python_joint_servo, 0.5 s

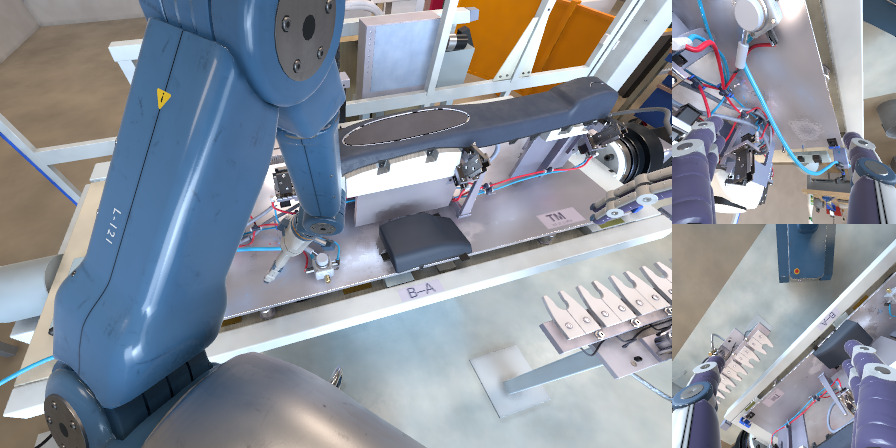R joints 161 0 86 0 -74 -90, 547 -225 455, 0 0 -100, 0 100 0, 126, tips 0 -75 146, 12 74 147, -12 74 147. L joints 145 -6 131 -61 -32 78, 398 338 193, -4 54 -84, -96 -27 -12, 126, tips 0 75 145, 12 -74 147, -12 -74 147. Torso joints 843. Camera 147 38 749, 54 31 -78, 49 -87 -1
right.servo_j([2.811, 0.000, 1.495, 0.000, -1.299, -1.571])
right.gripper.move(0.126)
right.move_thumb(0.000, -0.075, 0.146)
right.move_index(0.012, 0.074, 0.147)
right.move_middle(-0.012, 0.074, 0.147)
left.servo_j([2.522, -0.097, 2.286, -1.060, -0.565, 1.365])
left.gripper.move(0.126)
left.move_thumb(0.000, 0.075, 0.145)
left.move_index(0.012, -0.074, 0.147)
left.move_middle(-0.012, -0.074, 0.147)
torso.move(0.843)

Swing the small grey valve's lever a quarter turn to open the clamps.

left.servo_j([2.246, -0.173, 2.191, -1.403, -0.563, 1.531])
